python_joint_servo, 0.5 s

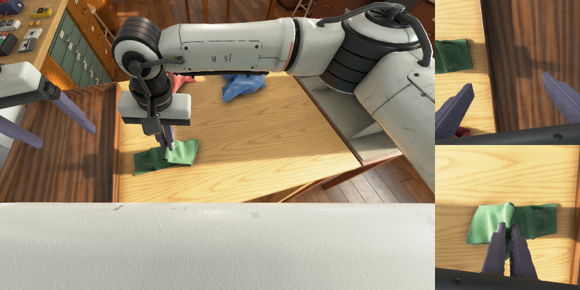R joints 89 -5 -90 87 -90 83 -91, 362 136 116, -1 12 -99, -5 99 12, 7. L joints 101 82 -92 120 -84 97 -122, 360 375 168, 0 0 -100, -34 94 0, 110. Torso joints 353. Base. Head 0 60. Camera 137 0 506, 50 0 -87, 0 -100 0
right.servo_j([1.558, -0.085, -1.573, 1.524, -1.576, 1.451, -1.580])
right.gripper.move(0.007)
left.servo_j([1.764, 1.426, -1.609, 2.090, -1.472, 1.685, -2.129])
left.gripper.move(0.110)
torso.move(0.353)
base.move(0.000, 0.000, 0.000)
head.move(0.001, 1.046)

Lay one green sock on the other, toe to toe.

right.servo_j([1.475, -0.163, -1.600, 1.380, -1.615, 1.349, -1.799])
right.gripper.move(0.008)
